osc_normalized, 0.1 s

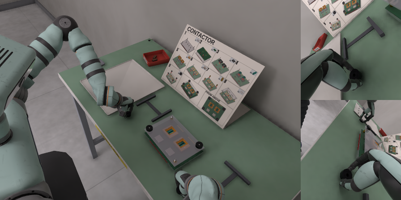R 476 -239 876, 0 0 -100, 21 98 0, 12, tips 13 21 104, 13 55 105, 5 37 59. L 481 162 876, 0 0 -100, -91 -41 0, 12, tips 13 -21 104, 13 -54 105, 6 -37 58. Base. Camera 211 -488 1647, 36 61 -70, 86 -51 0

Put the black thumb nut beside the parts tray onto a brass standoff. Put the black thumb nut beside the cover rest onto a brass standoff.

[-0.001, 0.000, 0.053, 0.000, 0.000, 0.000, 1.00, 0.000, 0.000, 0.000, 0.000, 0.000, 0.000, 0.000, 0.000, -0.009, -0.002, 0.001, 0.066, 0.000, 0.000, 0.000, 1.00, 0.000, 0.000, 0.000, 0.000, 0.000, 0.000, 0.000, 0.000, -0.007, 0.000, 0.000, 0.000]
